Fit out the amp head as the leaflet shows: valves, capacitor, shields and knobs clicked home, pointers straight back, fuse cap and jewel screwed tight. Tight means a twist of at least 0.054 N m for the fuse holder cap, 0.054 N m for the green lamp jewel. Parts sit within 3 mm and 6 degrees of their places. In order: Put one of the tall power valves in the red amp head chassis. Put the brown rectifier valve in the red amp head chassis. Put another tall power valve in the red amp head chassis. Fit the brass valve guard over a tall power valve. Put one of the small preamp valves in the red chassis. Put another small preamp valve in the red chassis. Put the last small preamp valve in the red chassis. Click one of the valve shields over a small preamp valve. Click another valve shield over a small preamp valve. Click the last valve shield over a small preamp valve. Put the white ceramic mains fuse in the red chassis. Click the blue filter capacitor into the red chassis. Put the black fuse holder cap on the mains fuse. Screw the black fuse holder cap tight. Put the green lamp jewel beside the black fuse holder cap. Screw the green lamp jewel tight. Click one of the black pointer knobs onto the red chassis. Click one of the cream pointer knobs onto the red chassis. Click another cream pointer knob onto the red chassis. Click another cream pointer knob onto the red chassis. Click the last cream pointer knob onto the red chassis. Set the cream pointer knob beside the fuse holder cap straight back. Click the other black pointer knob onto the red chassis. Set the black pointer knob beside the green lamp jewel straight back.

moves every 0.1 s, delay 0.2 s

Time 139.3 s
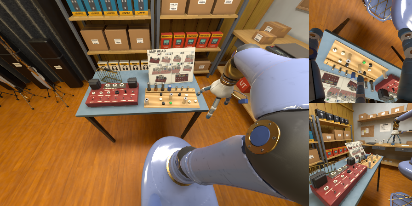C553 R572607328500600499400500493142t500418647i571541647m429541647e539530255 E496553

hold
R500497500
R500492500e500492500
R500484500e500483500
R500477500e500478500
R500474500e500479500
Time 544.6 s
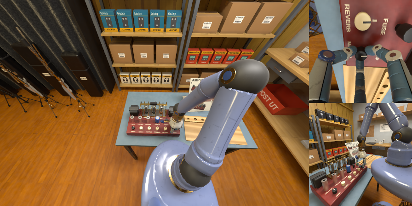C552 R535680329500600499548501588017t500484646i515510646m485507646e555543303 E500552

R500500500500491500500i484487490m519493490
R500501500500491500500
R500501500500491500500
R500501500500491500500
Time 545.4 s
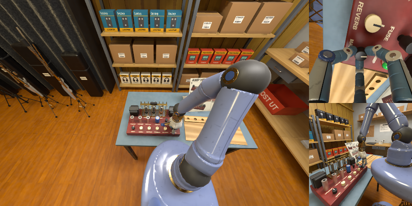C552 R535680329500600500523500597017t500484646i514510646m485506646e557544303 E500552

R500501500500491500500
R500501500500491500500
R500500500500491500500i485485490m521496490
R500500500500491500500
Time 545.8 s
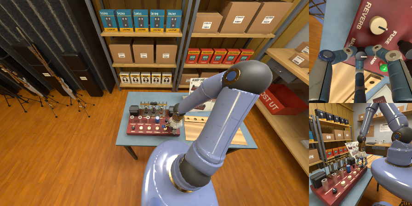C552 R535680329500600500510500600017t500484646i514510646m485506646e558544303 E500552

R500501500500490500500
R500501500500490500500
R500501500500491500500
R500501500500491500500
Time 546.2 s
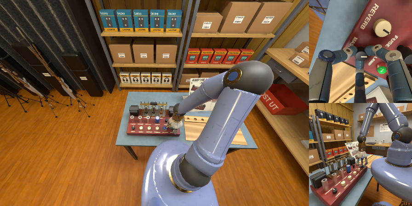C552 R535680329500600500496500600017t500484646i514509646m485507646e559545303 E500552

R500500500500491500500i486484490m521497490
R500500500500491500500
R500501500500491500500
R500501500500492500500
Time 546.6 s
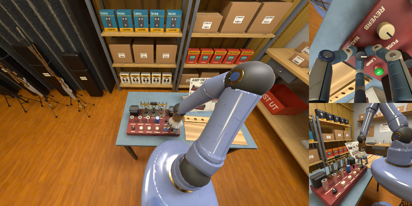C552 R535680329500600500484500599017t500484646i515509646m485507646e560545303 E500552

hold
hold
hold
hold
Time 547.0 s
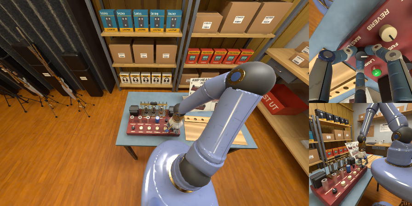C552 R535680329500600500475500597017t500484646i515508646m486508646e561545303 E500552

hold
R500500500t500507497i492493496m510498496
R499499500t500501500i499500500m500499500
R499499500t500499500i500501500m499500500
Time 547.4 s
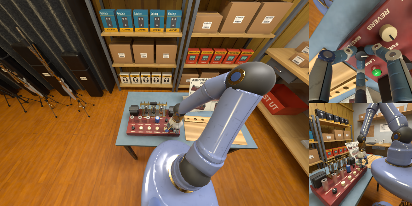C552 R535680329500600500475500597017t500484646i516508646m486509646e561545303 E500552

R500499500t500499500i501501500m499500500
R500496500t500498499i501500499m499501499
R500492500t500498499i502501499m498501499
R500484500t500495500i504502500m496503500
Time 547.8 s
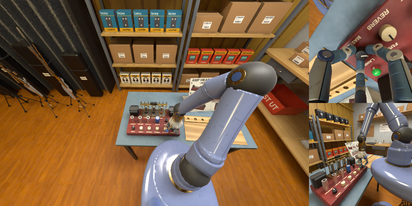C552 R535680329500600500475500597022t500482647i517510647m484509647e561545303 E500552

R500478500i503502500
R500471500
R500470500499500500500i500501500
R500485500t500499500
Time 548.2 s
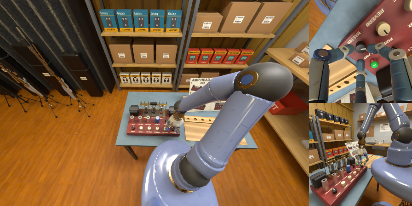C552 R535672329501600500475500597030t500477646i521511646m480512646e561542296 E500552

R500502500499500501500
R501506501
R500503500
hold
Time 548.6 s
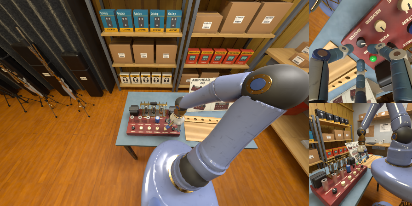C552 R535668329500600499475501597031t500476646i521512646m480512646e561539289 E500552

hold
R500491500500506500500
R500485500500513500500
R500492500500521500500
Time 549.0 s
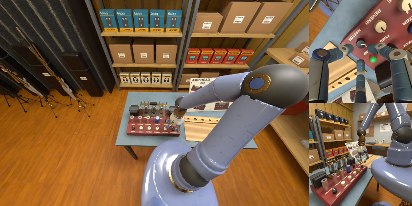C552 R535668329500600499476501597031t500476646i521512646m480512646e561539290 E500552

R500503501500527500500e495500503
R501510501500530500500
R501512500500529500500
R500514500500525500500
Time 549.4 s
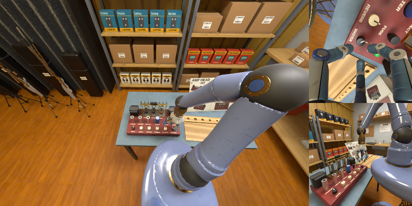C552 R535666329500600499509501600031t500476646i520512646m480512646e558537287 E500552

R499514500501518500500
R500509500501510500500
hold
hold
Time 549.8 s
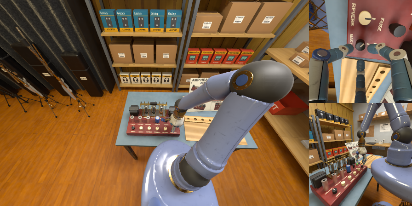C552 R535672329500600499541501591031t500476646i520512646m480512646e556539293 E500552

R500508499
R500517499
R499518500
R499513500
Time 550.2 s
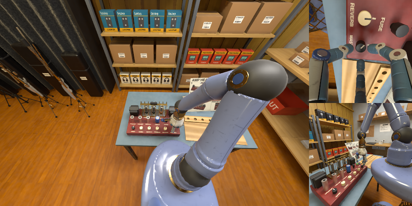C552 R535674329500600500542500591031t500476646i520512646m480512646e556539295 E500552

R500506500
hold
R500500500
hold
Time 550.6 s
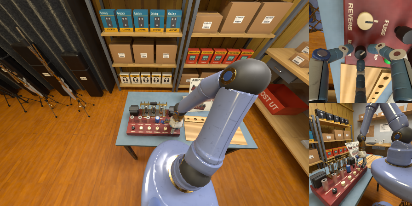C552 R535679329500600500542500591031t500476646i520512646m480512646e555542301 E500552

Rt500502500i499499500m502499500
Rt500504500i497498500m503497500
Rt500504500m504497500
Rt500504500i497498500m504498500
Rt500504500i497498500m504498500
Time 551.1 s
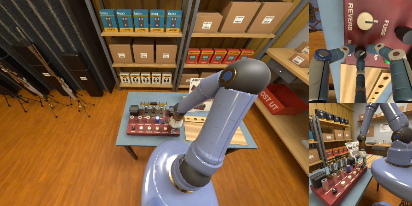C552 R535679329500600500542500591027t500479646i519511646m482511646e554542301 E500552

Rt500504500i497498500m504498500
Rt500499500i496498500m499500500
R500501500t500505497i494497497m507496496
Rt500511495i488493493m514492492
Rt500511495i488493493
hold
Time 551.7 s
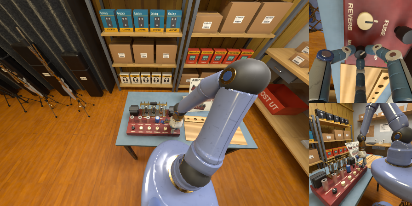C552 R535679329500600500542500591021t500481646i516509647m484509647e554542301 E500552

R500501500
hold
Ri488493494m514492493
Rt500512495i486492492m516491491
Rt500513494i484491491m518490490
Rt500514493i483491490m519489489
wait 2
R501501500500502500500
R501501500500505500500
R500501500500508500500
R500500500500509500500
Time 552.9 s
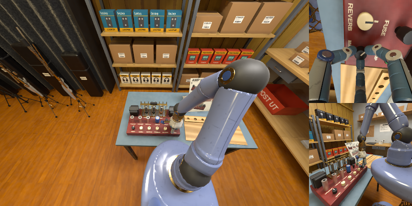C552 R535680329500600500543500590018t500483646i515508645m485508646e554543302 E500552

R500500500500509500500
R500501500500509500500
R500501500500509500500t500512494i483493491m515489491
R500500500500509500500t500513494i481492490m516488490
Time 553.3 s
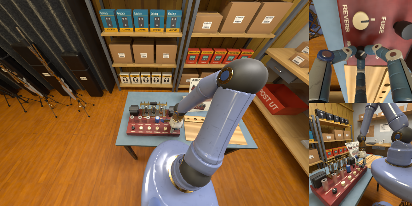C552 R535680329500600500554500584018t500483646i516508646m486509646e553542302 E500552

R500500501500509500500m516487490
R500501501500509500500
R500501501500510500500i481493490m515487490
R500500500500510500500
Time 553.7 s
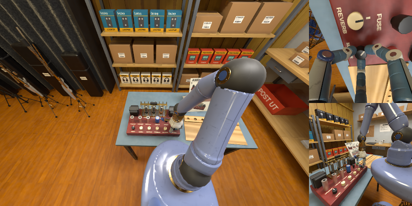C552 R535680329500600500564500576018t500483646i516508646m487510646e552542302 E500552

R500500500500509500500
R500501501500509500500
R500500501500509500500
R500500501500509500500
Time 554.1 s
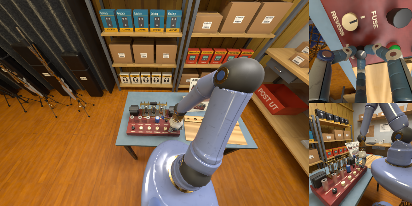C552 R535680329500600500574500567018t500483646i516508646m487509646e550542302 E500552

R500501501500509500500i480494489m514486490
R500501501500510500500
R500500501500510500500
R500500501500509500500
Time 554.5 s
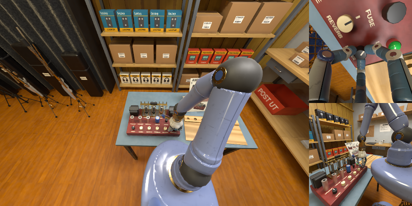C552 R535680329500600499582501557018t500483646i516507645m487509646e549542302 E500552

R500501501500509500500i480495490
R500501500501510500500
R500500500501509500500
R500500501500509500500
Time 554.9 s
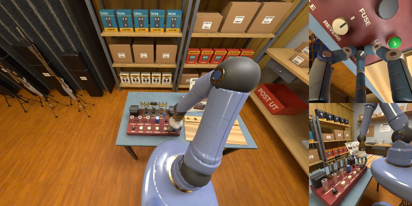C552 R535680329500600499589501545018t500483646i516508645m486508646e548541302 E500552

R500501501500509500500
R500501501500510500500
R500500501500508500500
hold
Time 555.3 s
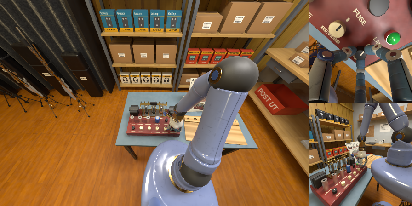C552 R535680329500600500594500533018t500483646i516508645m486508646e547541302 E500552

hold
hold
R500501500
hold
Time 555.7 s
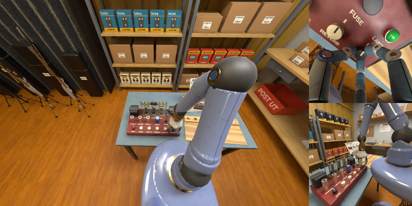C552 R535680329500600500596500527018t500483646i515508645m485508646e546541302 E500552

hold
R500500500t500511495i486495493m512491493
R500499500t500504498i495498498m505497498
Rt500499500i501500500m500501500
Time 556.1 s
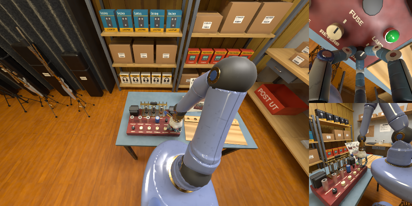C552 R535680329500600500596500527018t500483646i514509645m485507646e546541302 E500552

R500499500t500499500i501500500m499500500
R500496500t500498500i501501500m499500500
R501492500t500498500i502501500m499501500
R501485499t500497500i503501500m498501500
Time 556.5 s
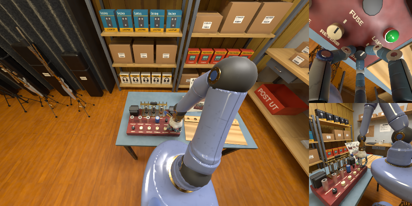C552 R535679329500600500596500527022t500481646i516510646m483509646e546541301 E500552

R500478499i502501500m497502500
R500471500t500498500i502501500
R500470500t500498500i502501501m498502500
R500485500499500500500
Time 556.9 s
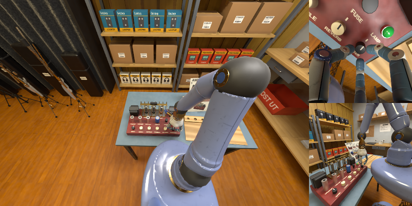C552 R535673329500600500596500527027t500478646i518511646m481510646e547538294 E500552

R500502501
R500507502
hold
hold
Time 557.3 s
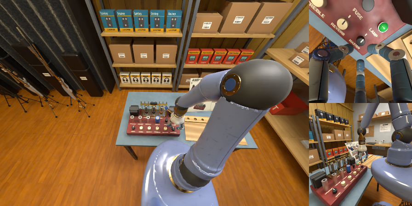C552 R535667329500600499596500527031t500476646i520512647m479512647e546535288 E500552

R500497499500495500500
R500496499500490500500
R500507499500489500500
R500518500500490500500
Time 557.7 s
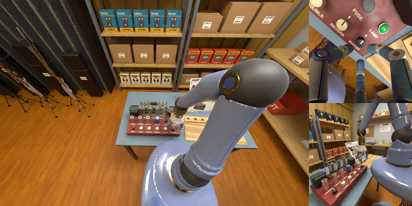C552 R535667329500600499596500529031t500476646i520512647m479512647e546535288 E500552

R500516501
hold
hold
hold
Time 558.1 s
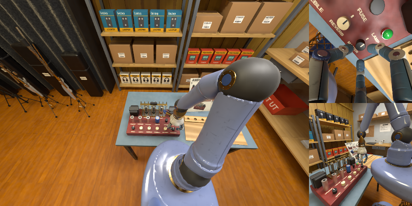C552 R535672329500600499591500542031t500476646i520512647m479512647e548537293 E500552

R500509501
R500517501
R500518501500499500500
R500513500
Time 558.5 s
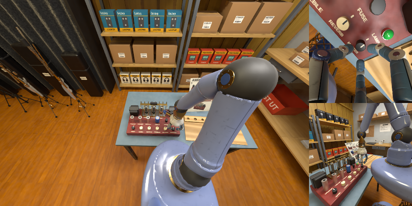C552 R535673329500600499591500542031t500476646i520512647m479512647e548538295 E500552

R500507499
hold
R500500500
hold
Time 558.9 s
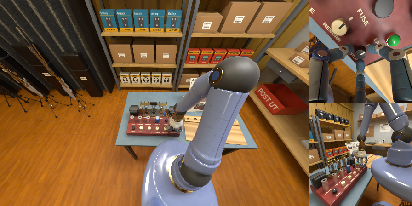C552 R535679329500600499591500542031t500476646i520512647m479512647e547541301 E500552

Rt500502500i498498500m502499500
Rt500504500i496497500m504498500
R500500500t500504500i496497500m504498500
Rt500504500i495498500m504498500
Rt500504500i495498500m504498500
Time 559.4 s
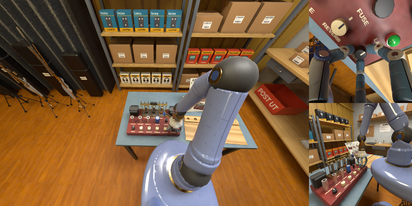C552 R535679329500600499591500542026t500479646i518510647m481511647e547541301 E500552

R500500500t500502500i499500500m504497500
Rt500502499i496497498m504498498
Rt500508496i488493493m510494494
Rt500511495i485491491m513492492
R500501500
Ri486492493
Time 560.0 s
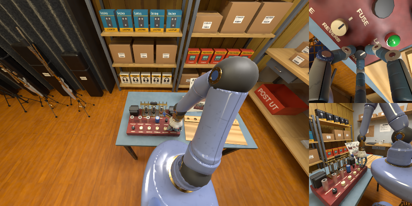C552 R535679329500600499591500542020t500482646i515509647m485509646e547541301 E500552

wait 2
R500501500
hold
Ri485492492m513493493
Rt500512494i484491491m515492492
Rt500514494i482490490m516490491
Rt500514493i481489489m517490490
R500500500500501500500
R500500500500504500500t500509496i487492493m512493494
R500501500500506500500
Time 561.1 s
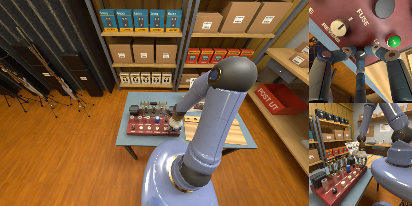C552 R535680329500600499591500542018t500483646i515508646m486509646e547541302 E500552

R500501500501507500500
R500500500501508500500t500510495i485493492m512491493
R500500500500508500500t500512494i483492491m514490492
R500501500500508500500t500513494i481492490m515488491
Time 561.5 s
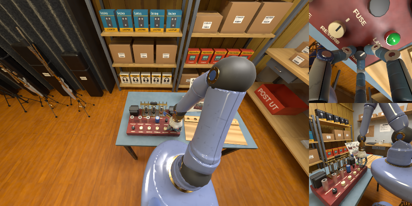C552 R535680329500600500594500534018t500482646i515507646m486509646e546541302 E500552

R500501500500508500500t500514493i480491489m516488490
R500500500500507500500i480492489
R500500500500505500500
hold
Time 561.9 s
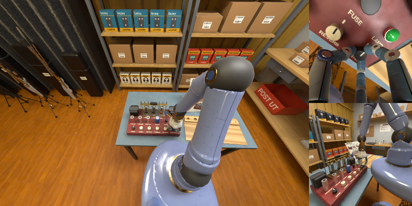C552 R535680329500600500597500523018t500483646i515507646m486509646e545541302 E500552

R500501500m515487491
hold
hold
R500500500t500510495i484494492m511490493
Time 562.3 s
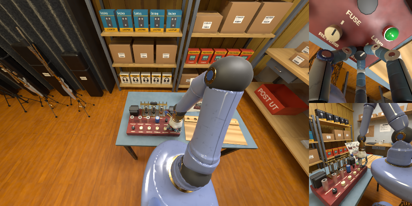C552 R535680329500600500598500520017t500483646i515507646m486509646e544541302 E500552

R500499500t500504499i494498498m504497498
Rt500499500i501500500m500501500
R500498500t500499500m499501500
R500496500t500499500i501501500
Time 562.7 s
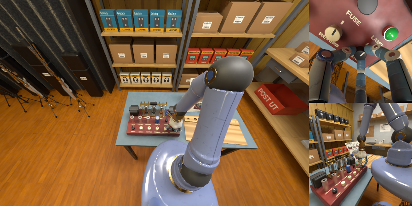C552 R535680329500600500598500520019t500482646i516508647m485510646e544541302 E500552

R500492500t500498499i501501499m498501499
R500485500t500497499i503502499m497501499
R500478500m497501500
R500471500t500498501i503502501m497501501
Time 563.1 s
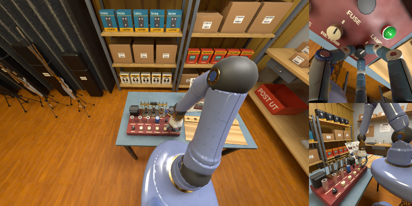C552 R535677329500600500598500520024t500479646i518509646m484511646e545540300 E500552

R500470500499500501500i502502501
R500485500t500499501m498500501
R500502500
R500507501i500501500
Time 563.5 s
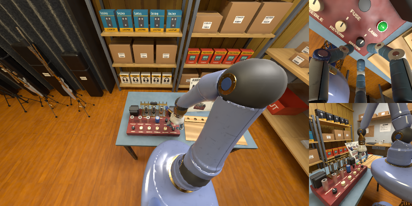C552 R535666329500600500598500520030t500477646i521511647m481512646e545535288 E500552

hold
hold
hold
R502482500t500497500i502501500m497501500
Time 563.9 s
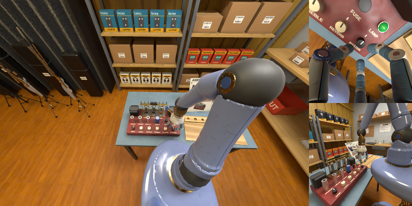C552 R535668329500600499598501520031t500477647i521512647m480512647e545535289 E500552

R506464499t500492500i507504500m493504500
R513455496t500487500i511507500m488507500
R520455494t500484500i514508500m486509500
R530461492t500483500i516509500m484509500
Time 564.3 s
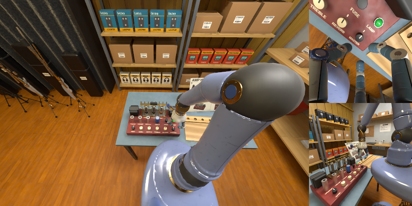C552 R537658329500600500598500520041t500471647i525514647m475514647e543533281 E500552

R539469490t500483500i516509500m484509500
R547477489t500483500i516509500m484509500
R549484488t500483500i516509500m484509500
R548489488t500482500i516509500m484509500
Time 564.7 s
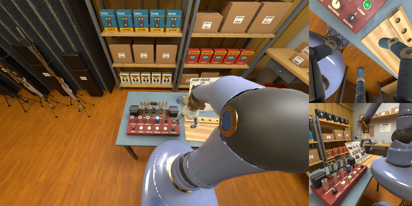C552 R550643325499600500598501520084t500449647i543525647m457525647e534530264 E500552

R544491488t500484500i516509499m484509499
R536494490500500498500t500485500i515509499m485509499
R526496493
R515497496t500492499
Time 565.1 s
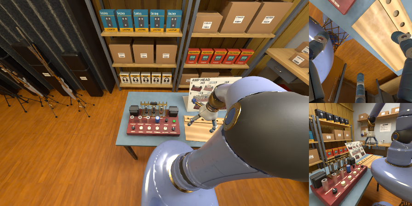C552 R569638320499600500598501520130t500427647i563536647m436537647e535530262 E500552

Rt500497499
Rt500499500
hold
hold
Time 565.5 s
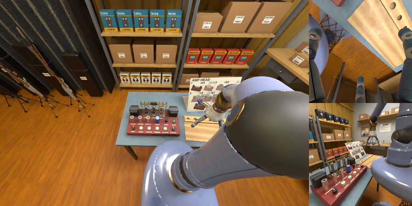C552 R575637319500600500598500520142t500418646i571541646m429541646e536530263 E500552

hold
hold
hold
hold
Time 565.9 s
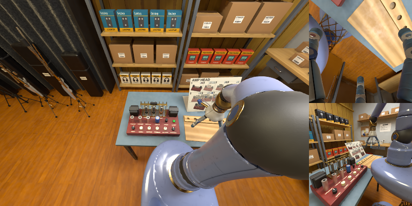C552 R575637319500600500598500520142t500418647i571541646m429541646e536530263 E500552

hold
hold
hold
hold
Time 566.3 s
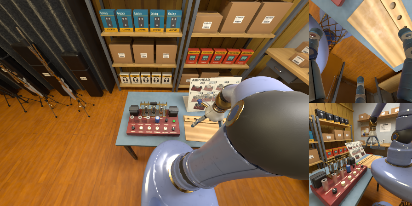C552 R575637319500600500598500520142t500418647i571541646m429541646e536530263 E500552

done
